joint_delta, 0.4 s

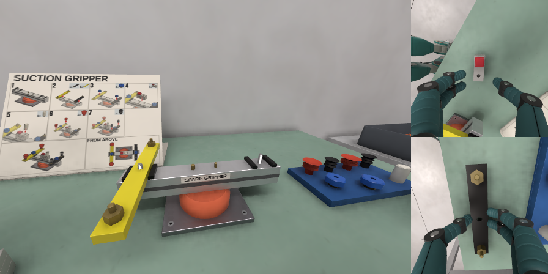R joints 58 130 -100 132 89 -39 27, 149 -511 17, 0 0 -100, 97 -25 0, 24, tips 0 -21 145, 12 20 146, -12 20 146. L joints 83 65 -69 121 -89 87 92, 381 179 102, 0 0 -100, 95 32 0, 48, tips 0 33 146, 12 -32 147, -12 -32 147. Torso joints 481. Base. Head -24 20. Camera 193 -38 227, 86 -38 -34, -41 -91 0

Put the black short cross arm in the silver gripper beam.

R502509507504509492493485t500525489i500481493m500480493 L500500500500500500500501t500500500i500500500m500500500 B500500500
